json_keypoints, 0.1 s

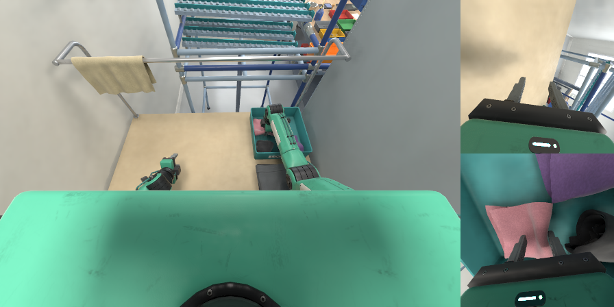R 700 -220 44, 17 1 -99, -98 -2 -17, 46. L 445 270 137, 79 1 -62, 62 1 79, 50. Base. Head 0 62. Camera 119 1 831, 47 0 -88, 0 -100 0
{"right": {"points": [679.0, -220.7, 162.0, 732.0, -219.4, 49.5, 667.1, -220.7, 38.2]}, "left": {"points": [350.2, 268.9, 210.9, 466.1, 270.6, 164.2, 422.9, 270.0, 109.2]}, "base": [0.0, 0.0, 0.000], "head": [-0.001, 1.082]}

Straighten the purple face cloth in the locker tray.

{"right": {"points": [677.1, -221.1, 181.1, 730.0, -219.8, 68.5, 665.1, -221.0, 57.3]}, "left": {"points": [350.1, 268.9, 210.9, 466.0, 270.6, 164.2, 422.8, 269.9, 109.2]}, "head": [-0.002, 1.082]}
